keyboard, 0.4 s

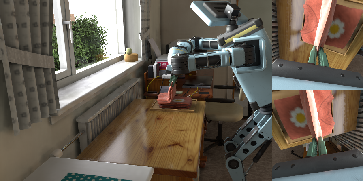R 248 419 1873, -22 98 4, -95 -22 22, 7. L 214 417 1742, -21 97 7, 95 22 -24, 8. Base. Camera 586, -1 25 97, 100 5 0

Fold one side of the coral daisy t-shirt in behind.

R> a22 r26 w5 k1 l3 x2 L> a22 r26 w5 k1 l3 x2
